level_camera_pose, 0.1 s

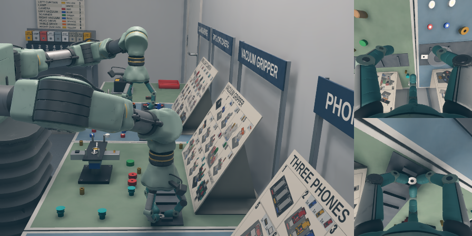R -24 520 874, 0 100 0, -100 0 -6, 18, tips 0 -18 132, 14 9 132, -14 8 132. L -138 374 1405, 0 100 0, -50 0 87, 91, tips 0 54 147, 46 -26 147, -46 -26 147. Base. Camera 523, 1 28 96, 100 -4 0
R494630468500600500400500494018t500500500i500500500m500500500 L466593601500600500450500587091t500500500i500500500m500500500 B500500500

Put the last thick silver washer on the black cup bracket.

R494630468500600500400500494011t500504500i496498500m504498500 L466594601500600500450500587092
